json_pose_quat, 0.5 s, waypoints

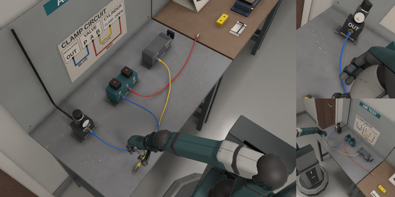R 160 -382 99, 19 6 -98, -7 -99 -8, 27, tips 15 26 124, 21 68 125, 4 68 125. Base. Camera 461 -56 1238, -41 -34 -85, -63 77 -1
{"arm": {"position": [0.160, -0.382, 0.099], "rotation": [0.034, -0.994, 0.041, -0.094], "gripper": 0.027, "thumb": [0.015, 0.026, 0.124], "index": [0.021, 0.068, 0.125], "middle": [0.004, 0.068, 0.125]}, "base": [0.000, 0.000, 0.000]}

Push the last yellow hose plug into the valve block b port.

{"arm": {"position": [0.160, -0.368, 0.069], "rotation": [0.003, -0.998, -0.040, -0.049], "middle": [0.005, 0.069, 0.125]}}
